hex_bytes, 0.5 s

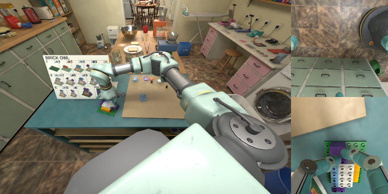R -206 512 372, 0 100 0, -73 0 -68, 74, tips 0 -5 145, 17 1 149, -98 57 126. L -538 339 -20, 0 100 0, 85 0 53, 142, tips 0 82 147, 71 -41 147, -71 -41 147. Base. Head -32 50. Camera 1434, 0 77 64, 100 0 0

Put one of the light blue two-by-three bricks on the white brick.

7DD81269A8008008008198007F380177F82E7EB8008008007FB8007FE800800800000800800800800800800800800800800800800800800
